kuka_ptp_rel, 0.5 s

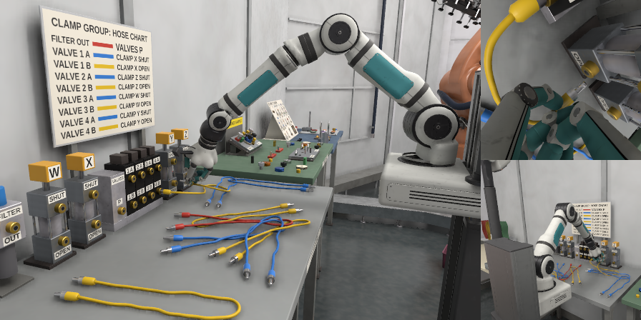R joints -16 41 89 -27 27 120, 752 143 61, 46 -8 -88, 10 -99 14, 14, tips 0 -10 140, -20 7 93, 13 17 146, -2 14 149, 12 4 124. Torso joints 670. Base. Camera 123 1132 393, 40 -89 -22, -91 -42 1

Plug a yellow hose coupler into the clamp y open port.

PTP_REL {A1 -0.09, A2 2.87, A3 -5.33, A4 4.79, A5 4.56, A6 -3.47}
GRIP(0.0)
